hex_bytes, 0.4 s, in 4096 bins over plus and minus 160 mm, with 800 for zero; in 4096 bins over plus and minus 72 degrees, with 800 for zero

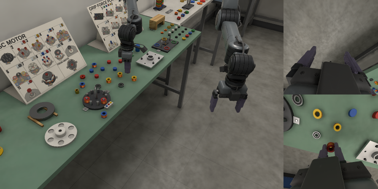R -56 711 1036, 0 100 0, 5 0 100, 25. L 354 643 674, 0 100 0, -100 0 0, 94. Base. Camera 788, 2 65 76, 100 -3 0

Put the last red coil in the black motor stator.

B0C52C7F2800800800CB3800800800800800800000800800800
